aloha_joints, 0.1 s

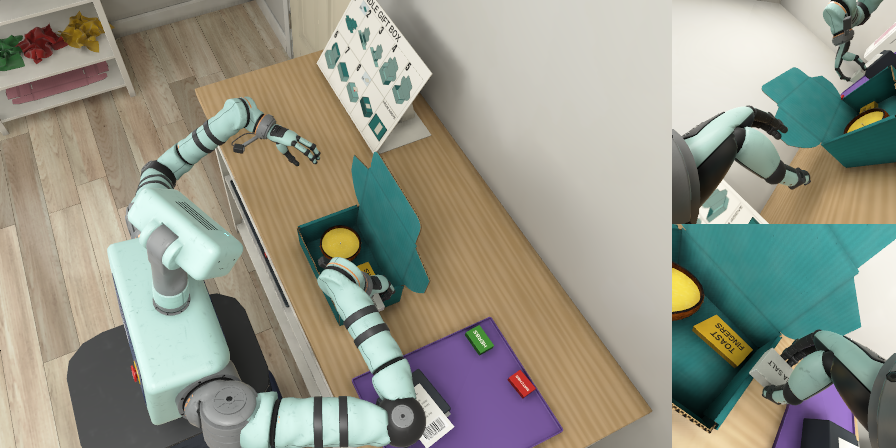R joints 90 49 -64 124 100 -119 130, 465 -65 964, -6 -1 -100, 100 0 -6, 35, tips 13 14 105, 17 62 105, 3 62 105. L joints 11 55 27 113 129 -73 -19, 466 329 1013, 41 -49 -77, -49 59 -64, 60, tips 12 -3 104, 18 -76 105, 3 -76 105. Torso joints 193. Base. Camera 142 -561 2202, 23 49 -84, 91 -41 1
[0.190, 0.954, 0.474, 1.978, 2.259, -1.271, -0.325, 0.74, 0.012, -0.003, 0.104, 0.018, -0.076, 0.105, 0.003, -0.076, 0.105, 1.574, 0.862, -1.115, 2.161, 1.740, -2.077, 2.275, 0.44, 0.013, 0.014, 0.105, 0.017, 0.062, 0.105, 0.003, 0.062, 0.105, 0.193, 0.000, 0.000, 0.000]

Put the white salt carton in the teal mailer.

[0.190, 0.955, 0.477, 1.979, 2.261, -1.271, -0.324, 0.75, 0.013, -0.003, 0.104, 0.018, -0.076, 0.105, 0.003, -0.076, 0.105, 1.675, 0.672, -1.178, 2.048, 1.778, -2.123, 2.399, 0.25, 0.013, 0.028, 0.102, 0.017, 0.054, 0.103, 0.003, 0.056, 0.103, 0.192, 0.000, 0.000, 0.000]
